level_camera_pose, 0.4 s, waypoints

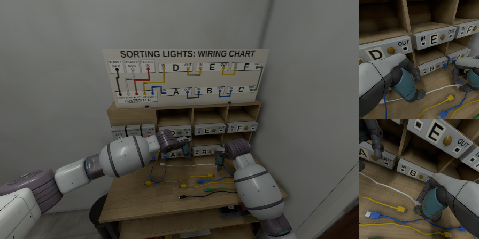R 232 625 559, -6 100 -6, 11 7 99, 4, tips 22 40 153, 24 72 155, 9 56 78. L 59 553 580, 44 90 -1, -4 1 -100, 18, tips 21 -31 153, 23 -85 155, 9 -54 93. Base. Head 0 29. Camera 695, 0 48 88, 100 0 0
R558656390494600494511507599004t500500500i500500500m500500500 L515638395544590499496501400018t500500500i500500500m500500500 B500500500 E500500

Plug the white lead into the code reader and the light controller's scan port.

R565652388516599494510504599000t502516495i503483494 L513638393535594497487502401018
